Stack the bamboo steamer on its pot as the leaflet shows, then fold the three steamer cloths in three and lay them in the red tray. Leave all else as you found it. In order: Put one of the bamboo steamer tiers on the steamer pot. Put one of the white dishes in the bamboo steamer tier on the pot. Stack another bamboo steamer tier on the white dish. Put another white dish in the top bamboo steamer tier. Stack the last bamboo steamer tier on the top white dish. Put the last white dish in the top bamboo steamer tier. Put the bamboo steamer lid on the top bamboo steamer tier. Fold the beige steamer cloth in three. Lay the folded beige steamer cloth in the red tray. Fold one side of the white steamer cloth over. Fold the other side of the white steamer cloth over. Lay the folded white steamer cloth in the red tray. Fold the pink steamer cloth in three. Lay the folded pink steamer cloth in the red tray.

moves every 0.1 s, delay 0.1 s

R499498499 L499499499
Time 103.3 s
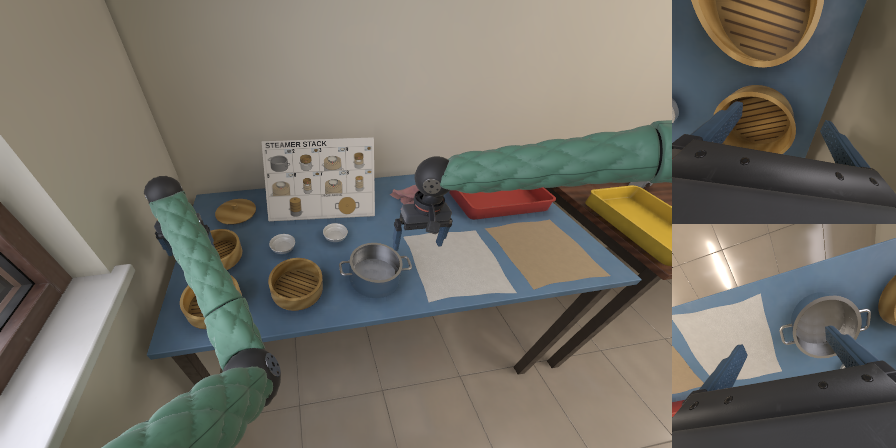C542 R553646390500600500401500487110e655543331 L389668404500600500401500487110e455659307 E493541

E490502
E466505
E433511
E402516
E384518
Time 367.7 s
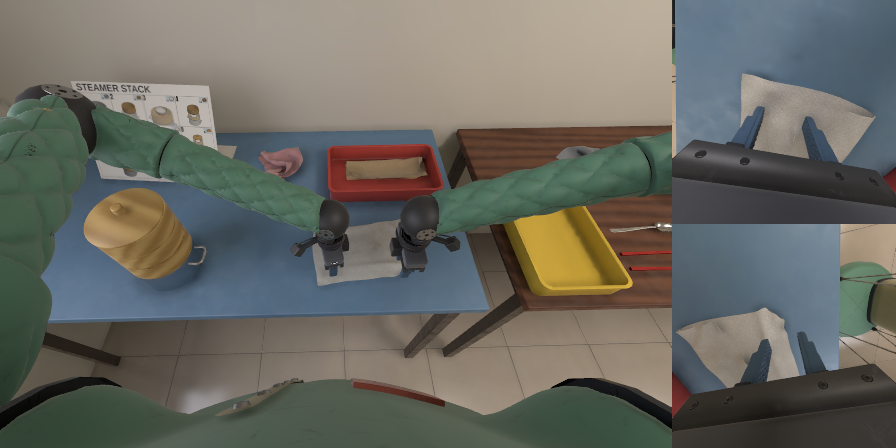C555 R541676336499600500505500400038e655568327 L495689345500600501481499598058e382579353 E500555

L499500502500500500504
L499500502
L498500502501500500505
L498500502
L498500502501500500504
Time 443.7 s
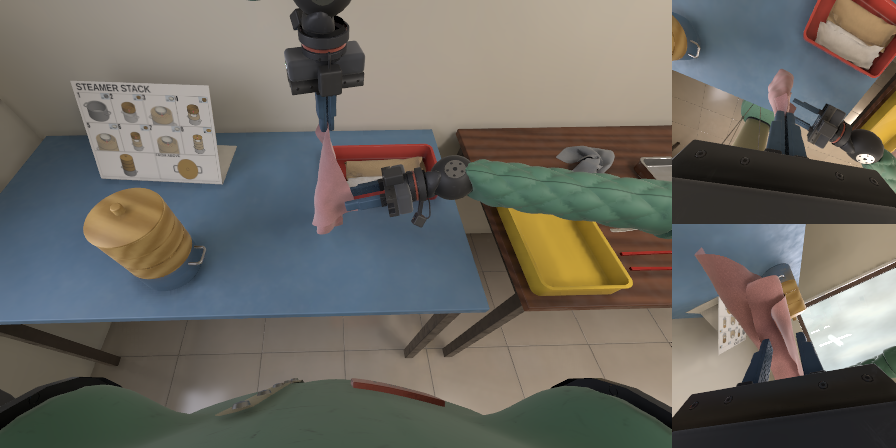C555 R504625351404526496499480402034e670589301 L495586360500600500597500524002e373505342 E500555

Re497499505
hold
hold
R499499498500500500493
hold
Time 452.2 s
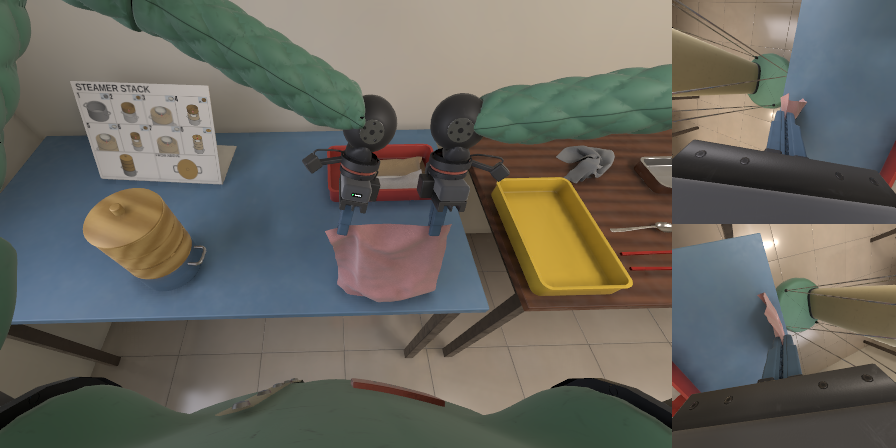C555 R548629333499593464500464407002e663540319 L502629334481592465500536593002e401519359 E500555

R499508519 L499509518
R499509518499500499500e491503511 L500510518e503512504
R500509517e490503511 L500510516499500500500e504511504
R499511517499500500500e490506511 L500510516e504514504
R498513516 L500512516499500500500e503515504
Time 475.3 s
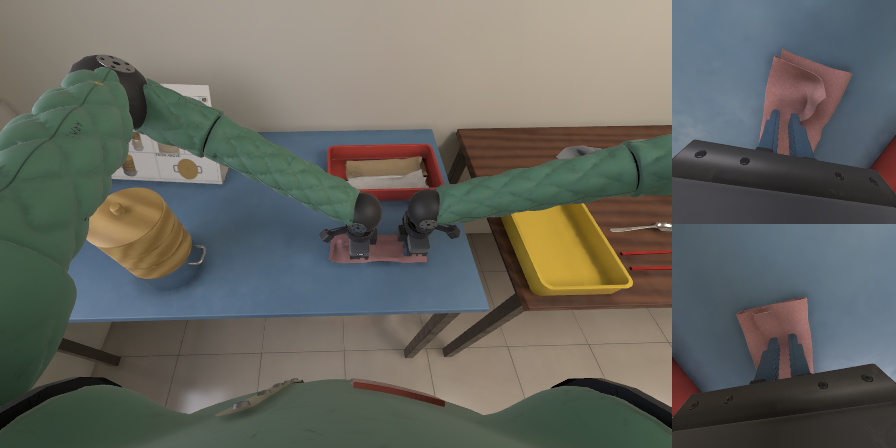C555 R549688355499600508503508400021e655570326 L513688353500600508501492600021e404572363 E500555

R499502503500500500506 L499500504500500499507
R499501504 L499500504
R499501503501500500507 L499500503501500500506
R500501503 L500500504
R500501503501500500507 L500500504500500500507
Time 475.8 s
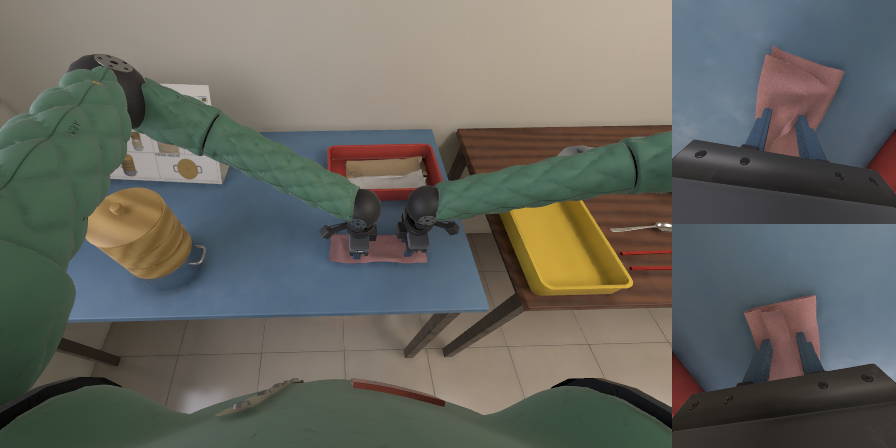C555 R549688357499600507503507400034e655569327 L513688355500600508501492600034e404572362 E500555

R500501504 L499500504
R499501504501500499507 L498500503501500500507
R499501504e495498506 L498500503
R499502503501500500506 L499501503501500500507
R499502503 L499501503
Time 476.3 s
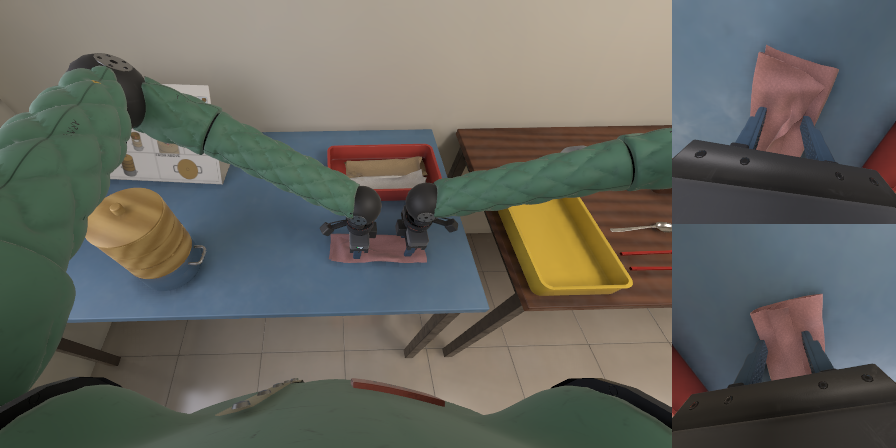C555 R549688359499600507503507400055e654568328 L513688357500600508501492600055e404572362 E500555

R500501503501500500507 L499501503500500500507
R499501504 L499501504
R499501503 L499501503
hold
R500501501 L498501501
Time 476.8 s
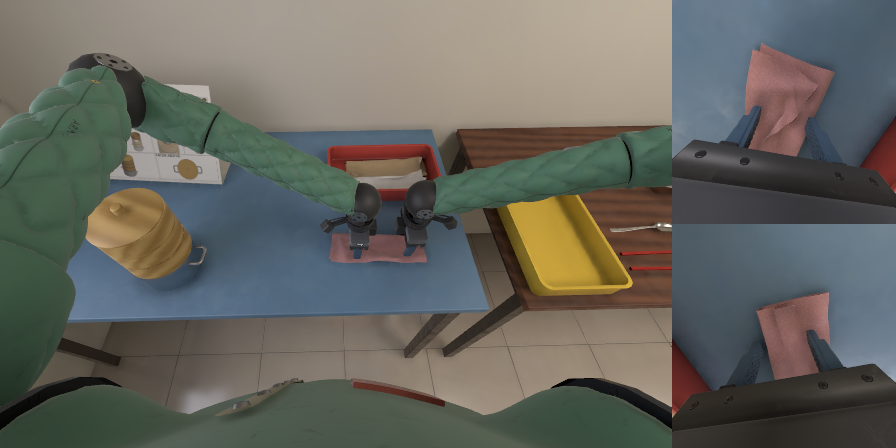C555 R549688361499600507503507400062e653568329 L513688359500600507501493600062e404572362 E500555

hold
hold
hold
R500495500 L499494500
R500489500 L498488500
R499485499 L499485499e500489502
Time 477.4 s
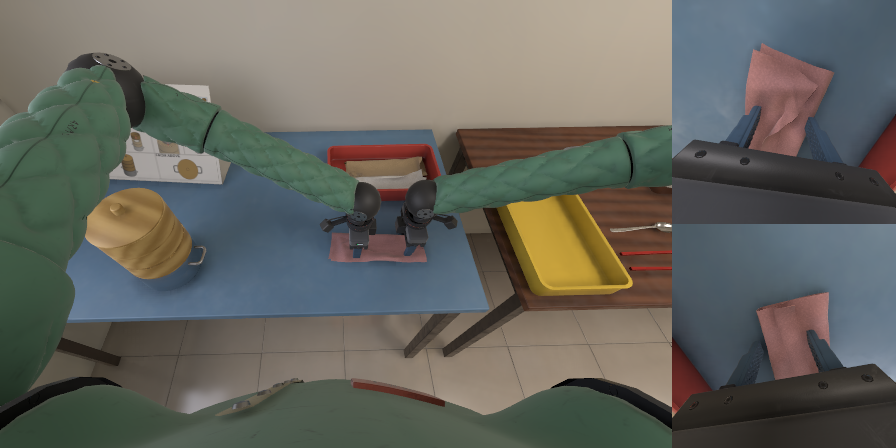C555 R549687361499600507503507400062e654568328 L513687359500600507500493600062e403571362 E500555

R500484497500500500494 L500484498501500500493e502490502
R501486496 L502487497501501500500
R503490496500500500493 L504491495
R505495495500499500493 L506495494500502500493
R507498494499499500493 L508497493499502500500
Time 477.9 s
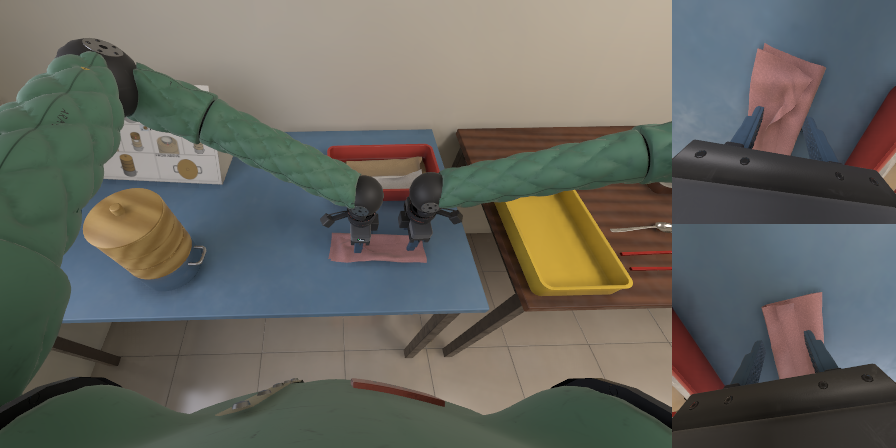C555 R550681360499600507503507400055e656564326 L514681358500600508501492600055e403566363 E500555

R507499492499499499493 L509498492499502500493
R507499491499499499493 L509498491500503500500
R506498492499499500493 L509498491500503500493
R506498493499499500493 L509498491500503500500
R507499493499499500493 L508499491499502500493
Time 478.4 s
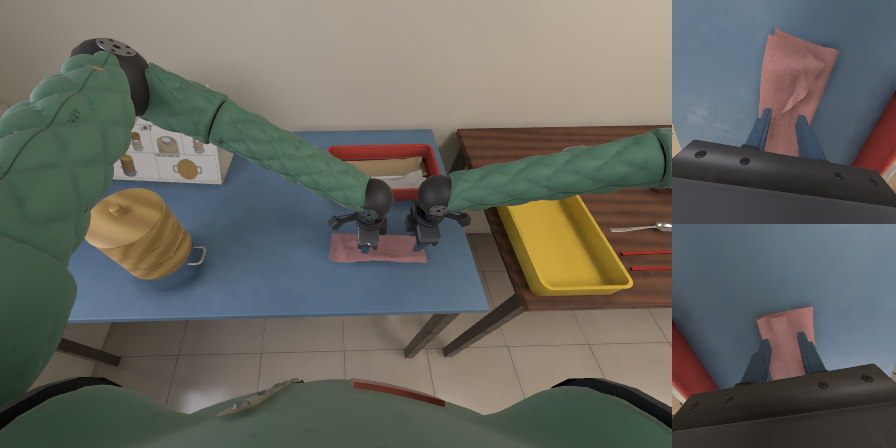C555 R554680357499600506505506400037e659564322 L519680354500600507506493600034e408567364 E500555

R506499493499499500493 L507500492499502500500
R504500493499500500493 L507500493500502500493
R503501494499500500493 L506501495500502500500
R502502496499500499493 L504502496500502499493
R501502498500500499493e496499505 L501503497
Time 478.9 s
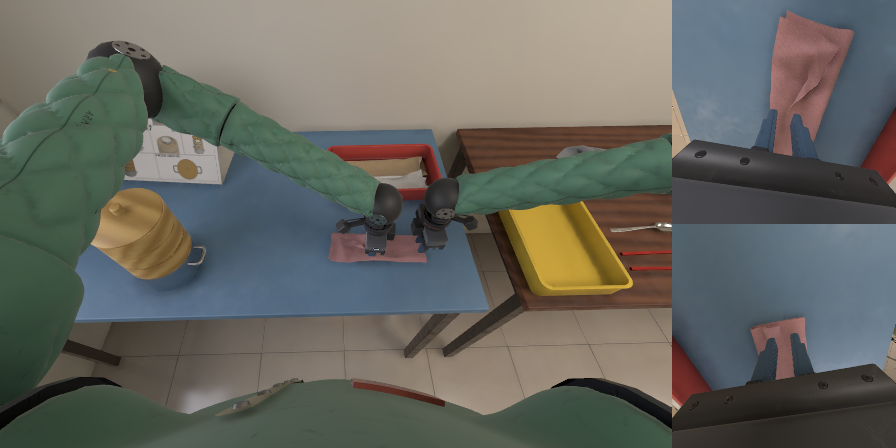C555 R557681354499600504506504400020e662563319 L523680351500600506510494599020e412568365 E500555

R500503498500500500493 L500503498500500500495
R500504498 L500504499
R500504498500500500497 L500505500500500500497
R499504499 L499505500e503504500
Le503502500
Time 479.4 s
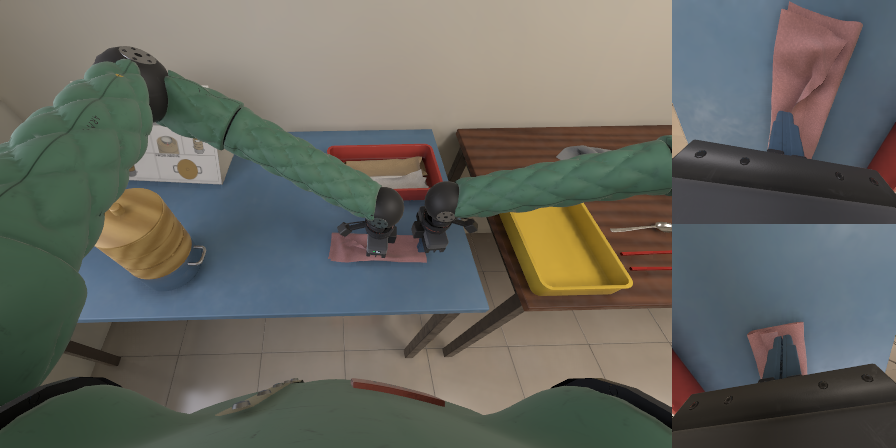C555 R558683353499600503506503400001e662564320 L524683351501600506511494599000e413570365 E500555

hold
L499499499
hold
R499499499 L499499499
R498502498 L499501499
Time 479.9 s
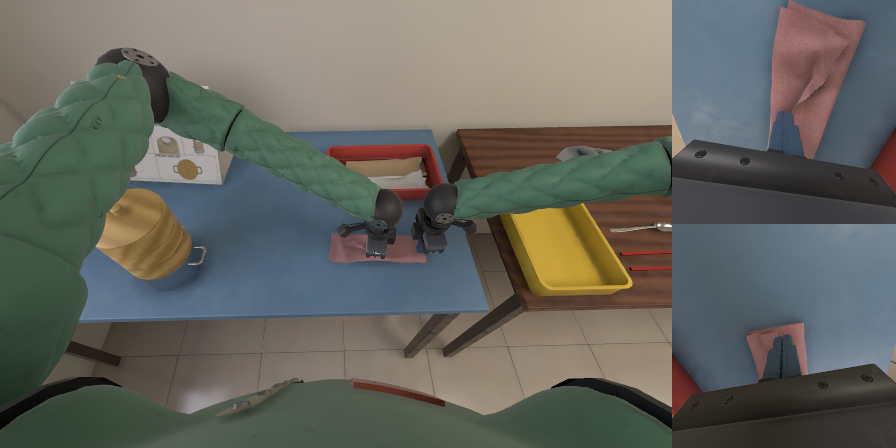C555 R558684353499600503506503400001e661564320 L524684351501600506511494599000e414571365 E500555

R498504497 L499504498
R498505497 L498505497
R498505498 L498505497
R498505498 L499505498
R499503498 L499504499
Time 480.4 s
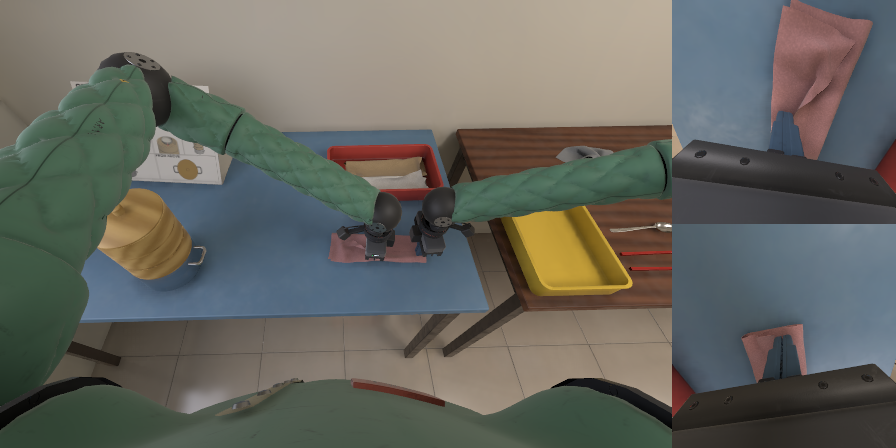C555 R557687353499600503506503400001e660566321 L524687350501600506511494599000e414572364 E500555

R499503498 L499503499
R499503499 L499502499
L499501499
hold
hold
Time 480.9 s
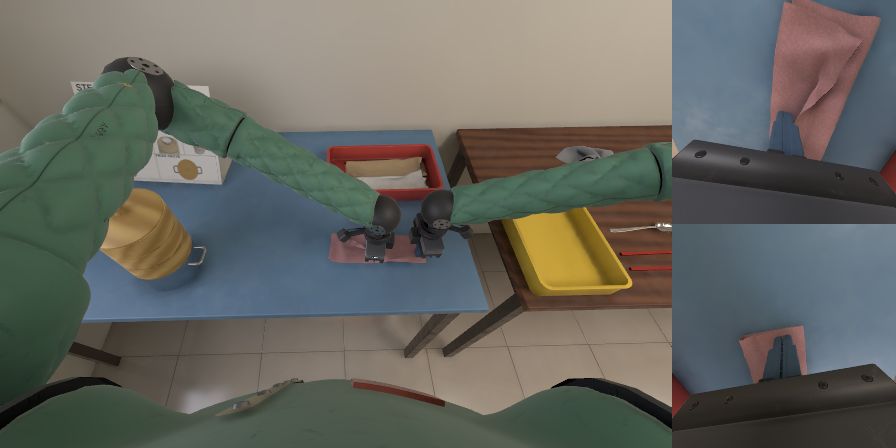C555 R557689353499600503506503400001e660567321 L524689350501600506511494599000e414574364 E500555

R499502499500500500508 L499500499500500500509
R499502500 L499500501
R499502502500500500514 L499500502500500500514
R499502503 L499500502
R499502503501500500507 L499500502500500500507
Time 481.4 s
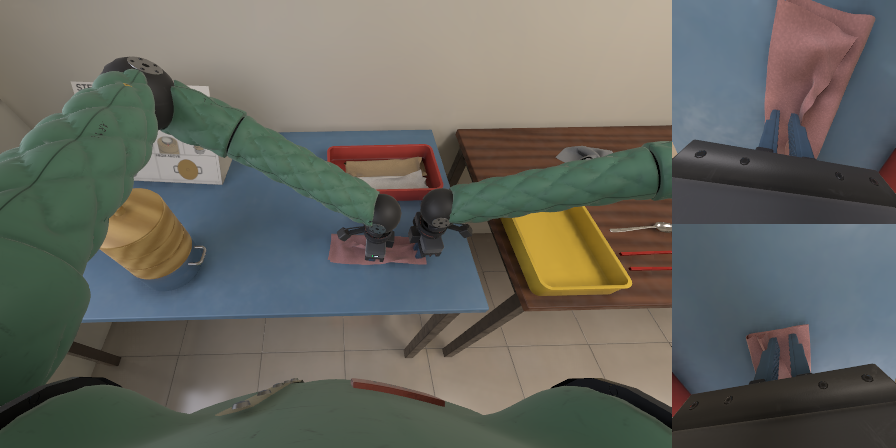C555 R557689353499600503506503400015e660567322 L524689351501600506511494599014e414574364 E500555

R499502504501500500500 L499500503
R499502503500500500507 L499500503501500500507
R499502504 L500500504
R500502504501500500507 L500500504500500500508
R500502504 L499500504
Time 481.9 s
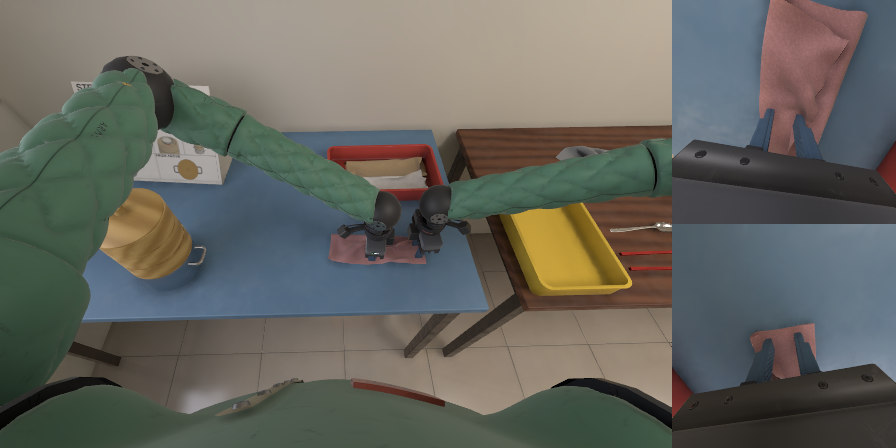C555 R557689356499600503506503400035e659567323 L524689353501600506511494599036e414574365 E500555

R500501503501500500507 L499500504501500500507
R500502504 L500500504
R499502503501500500507 L500500503500500500507
R499502503 L500500504e503499501
R499502503501500500507 L500499504501500499507
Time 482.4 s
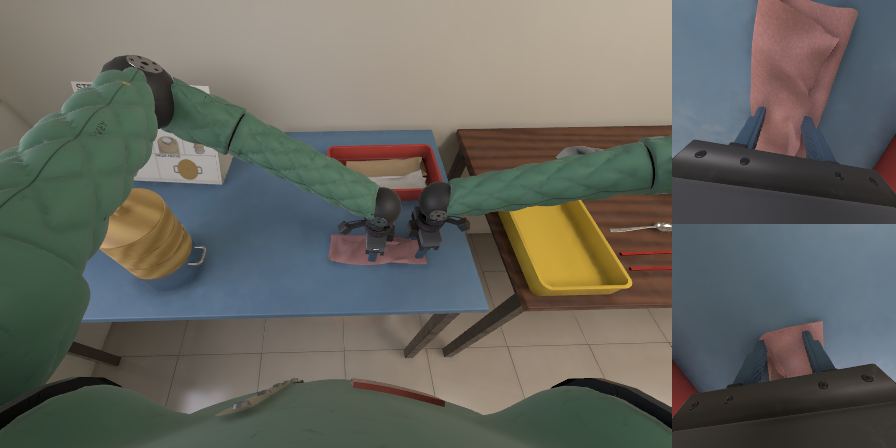C555 R557689358499600503507503400050e659567323 L524688355500600505511495599050e414573365 E500555

R499501504 L500499504
R500501503501500499506 L500500503501500500507
R500501503 L500499503
R500501503501500500500 L499499502
hold
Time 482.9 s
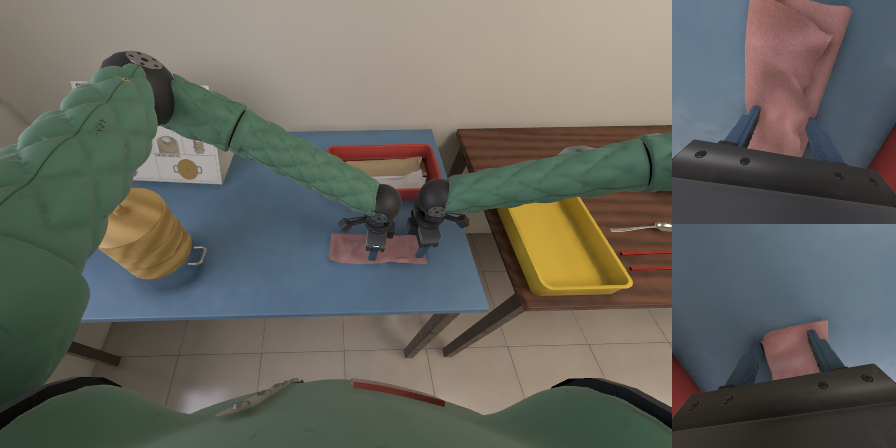C555 R557688360500600502507502400064e658567324 L525688358500600506511494599064e415572365 E500555

hold
hold
R499495499 L500493499
R499488499e500494501 L499487499500500500497
R500483499501502500500e501492500 L497483499500498500496
R500482500501505500503e502493499 L493483499500495499507
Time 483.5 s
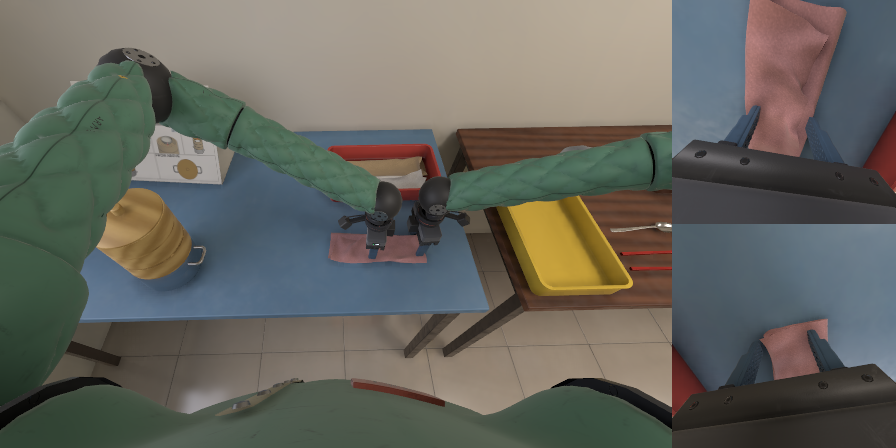C555 R557686360499600503506503400063e658565323 L525686358500600506511494599064e414570364 E500555

R500484499500509500500 L487486499499491499500
R500486499499513501496 L481488499499487499500
R500487499499515501500 L479487498499485499500
R500487498499516500500 L479486499499484499496
R500489498499517500500 L481489499499483499500e481498495
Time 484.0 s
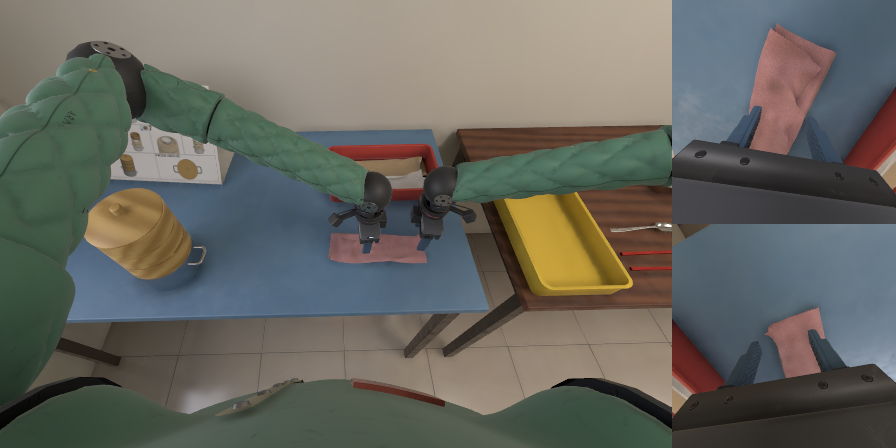C555 R557678360499600502488502401059e661562320 L517678358501600505492495600061e404567363 E500555

R500493498499517501496 L484493499499483499494
R500496497499517501500 L488496499499483499500
R500497497499518501500e499504500 L491498499498482499500
R499498497499519501500 L492498500498481499500
R499498497500518501497 L492498500499482499497
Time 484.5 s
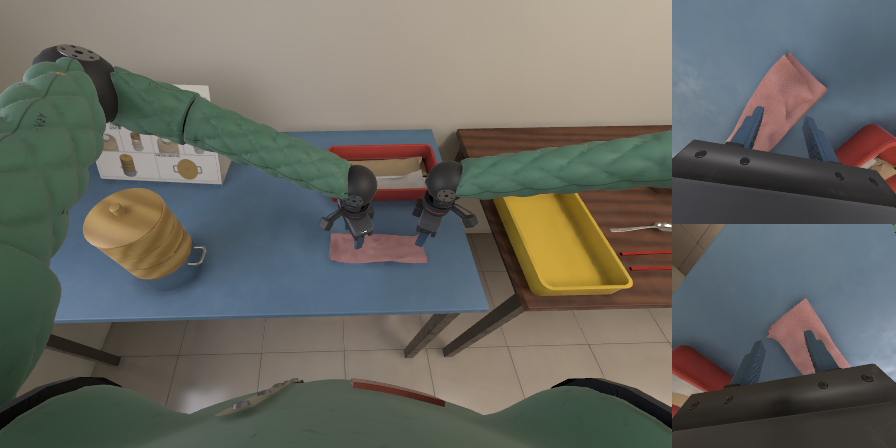C555 R558675360498600501456500410055e664563318 L510675358502600503460498592055e394568360 E500555

R499498497500518501500 L490499499499482499500
R499498498499518501500 L491499498499482499500e490508495
R499499498499518500500 L492499498499483499500e493506496
R499499497499518500497 L492499499499482499497
R499499497499517501507 L492499499499482499500
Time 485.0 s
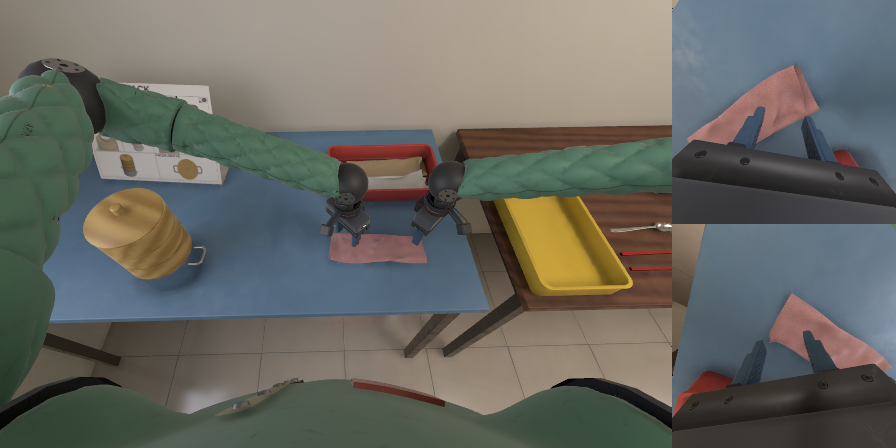C555 R558675359497600501428498431052e665566316 L506675358503600502431501572052e388572357 E500555

R499499497499517501500e500503500 L491499498499482499500
R498499497499518501500 L491498499499482499500
R498499497499518501497 L492498500499482499497
R499499497499518501507 L492499500499483499500e491506495
R499500498500518501500 L492500500499482499500e492506495
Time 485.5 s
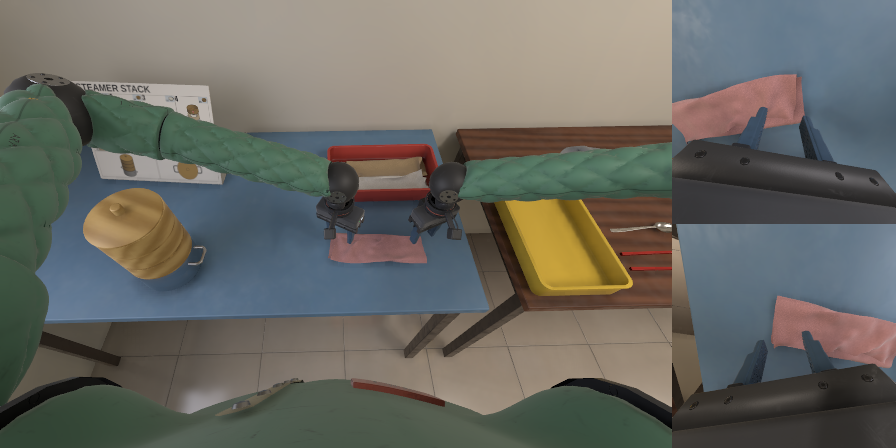C555 R558675358495600500407495462049e667568313 L502675358504600500409504541046e380576353 E500555

R499501498500518501500 L495501499499482499500e494510495
R499503497499518501500 L497503499499482499500e496513495
R499504498499518501500 L498504499499482499500
R500504499499517500500 L499505499499483498500
R500502499499511500500 L499503499499490499500
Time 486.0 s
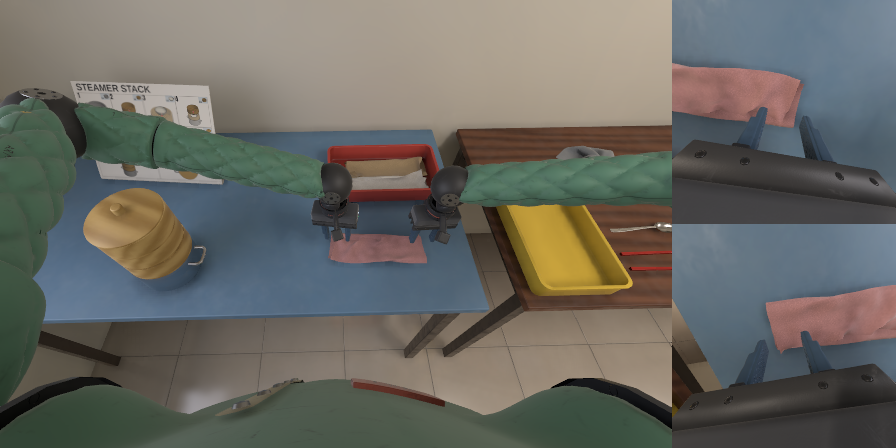C555 R558677357493600501400493496046e667572311 L500677358506600500401506508046e377582350 E500555

R499500499
L500499499500499500500
hold
hold
hold
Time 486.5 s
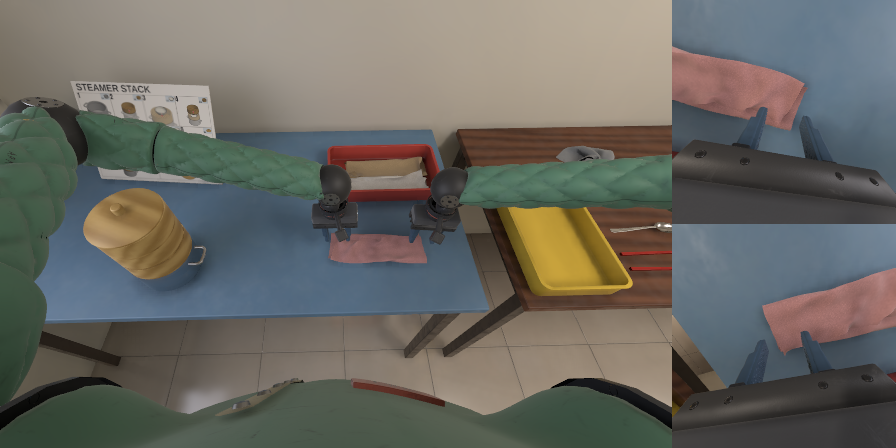C555 R558678357493600500400493503046e667572311 L500677358506600500400506502046e377583349 E500555

hold
R499504499 L498504499e504500502
R498510499 L498509499
R498512500e494506507 L498512499
R499511500e494505507 L498513498
R498510500e495505506 L498511498
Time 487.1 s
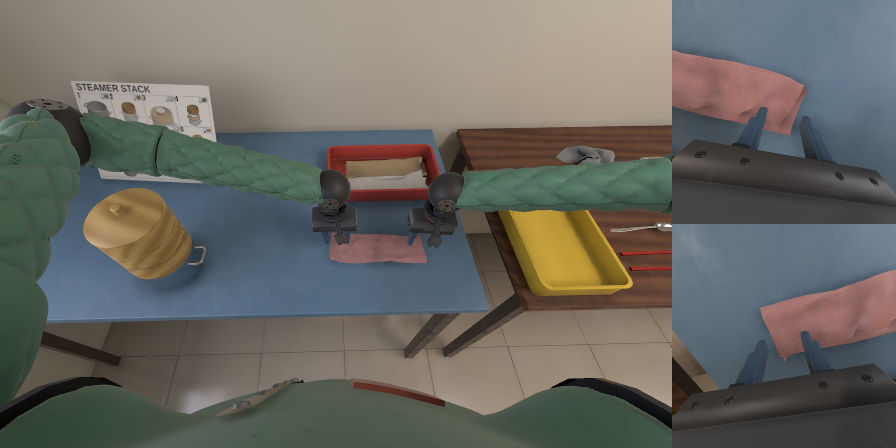C555 R557683357493600500400493502046e666574312 L499682358506600499400506502046e377584349 E500555

R498509500 L499510499
R499508499 L499508500
R499509498 L499508500
R499506498 L499506499
R500504499 L499505498
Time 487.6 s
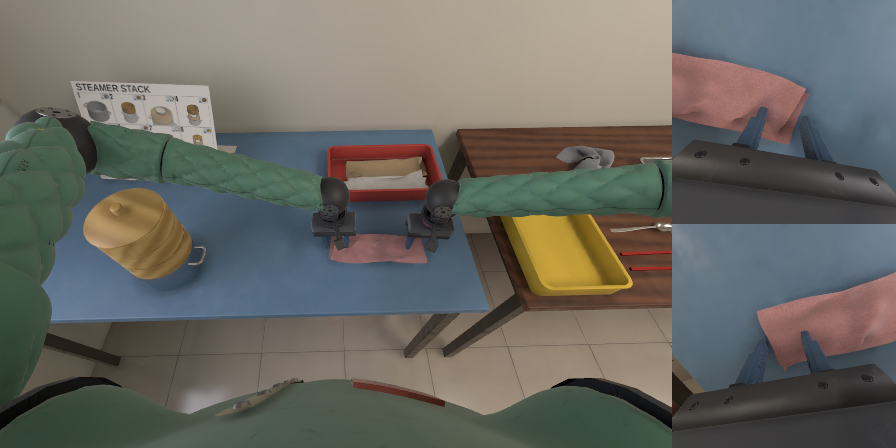C555 R557688357493600500400493502046e665577313 L499687358506600500400506502046e378587349 E500555

R500503499 L499503498
R500502499 L499502499
R500503499
hold
hold
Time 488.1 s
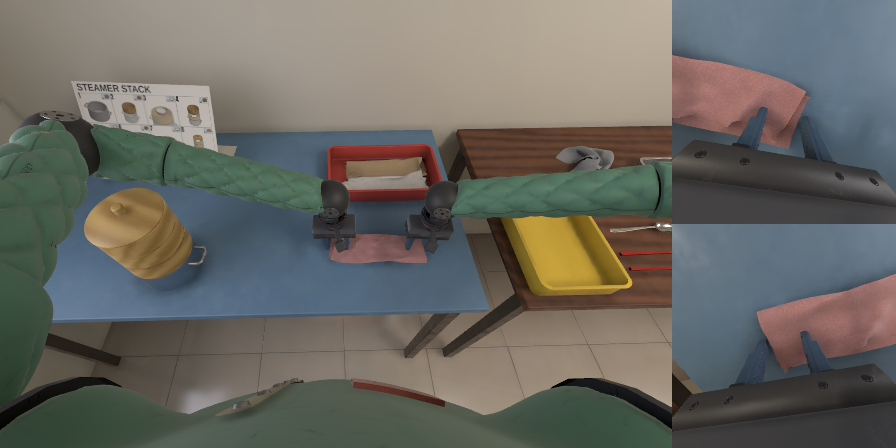C555 R557689358494600500400494502046e665577314 L499689358506600500400506502046e379588349 E500555

R498502499500500501495 L500501500500500500495
R497502499 L501501500
R495502498500500501493 L502501500500500499493
R495502498 L503500499500501499493
R494501498500499501494 L503500499
R493501498 L504500499501500499493
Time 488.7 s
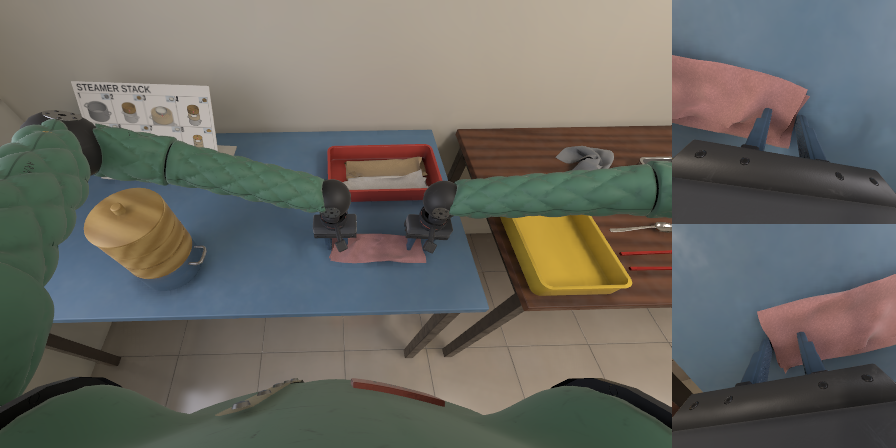C555 R557689358494600500400494503030e664578315 L500689358505600499400505502034e380588350 E500555

R493501499500500502493 L504500499
R493501499 L503500499500500499493
R494501499501500501495 L503500499
R494501499 L503499499500500499493
R495501499500500501494 L502499498
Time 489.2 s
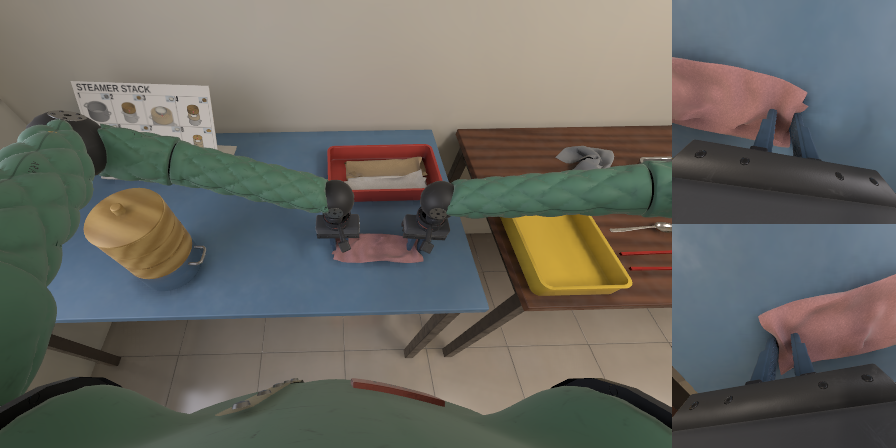C555 R555689358494600501400494503020e663578315 L502689358506600500400506502022e381589350 E500555

R495501499 L502500498500500499495
R496501499500500500495 L502500498
R496501499 L502500499500500500496
R497502499500500500497 L502500499
R497502498 L502501499
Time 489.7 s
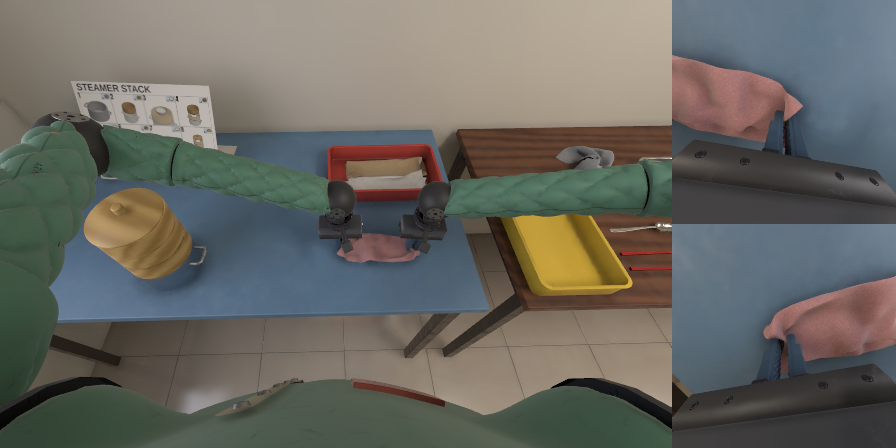C555 R553689358493600501400493502010e662579316 L504689358507600500400507502005e382590350 E500555

R498502498500500500497
hold
L499501499500500500497
L499500499
R499502499500500500497
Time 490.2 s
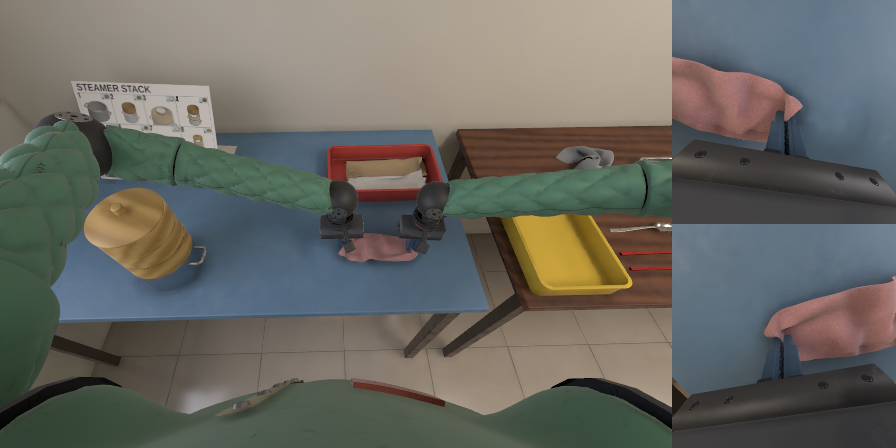C555 R552689358493600501400493502002e662579317 L504689358507600500400507502002e383590351 E500555

hold
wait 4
R500499499 L499498499
R500496499e497498504 L499495499
R500494499e498496504 L499492499
R500492499 L499491500e502494503
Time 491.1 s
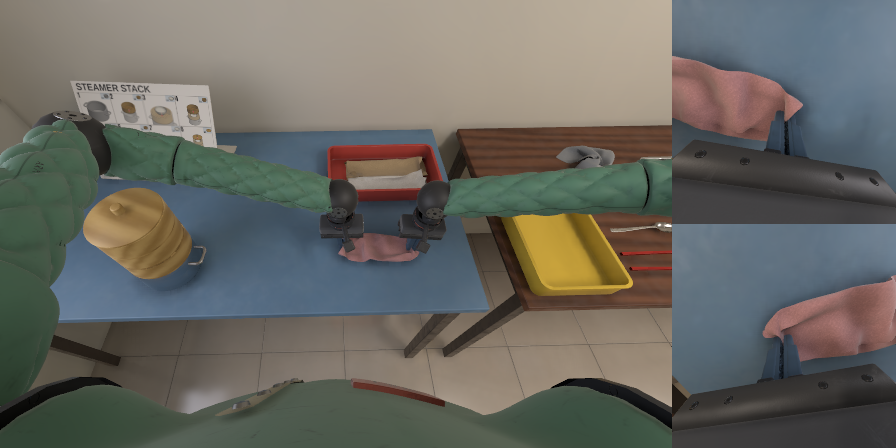C555 R552688357493600501400493502002e662578316 L504688358507600500400507502002e382589350 E500555

R501489499 L498488500
R501487500 L499486500
R500486500 L499485500
R499485501 L499485501
R499484502 L498486501
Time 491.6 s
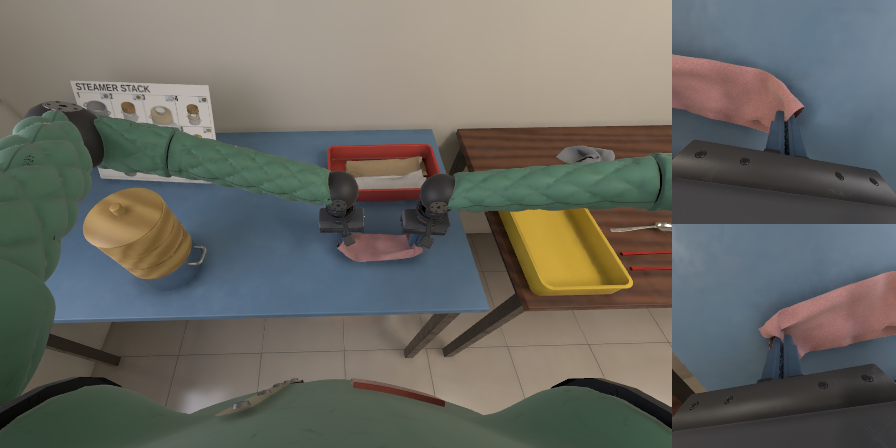C555 R553682358493600501400493502002e663575316 L504681358507600500400507502002e381585351 E500555

R499485502 L498486501
R500486501 L498487501
R501487501 L499488500e502492503
R500491500 L500492499e502496502
Le503501501
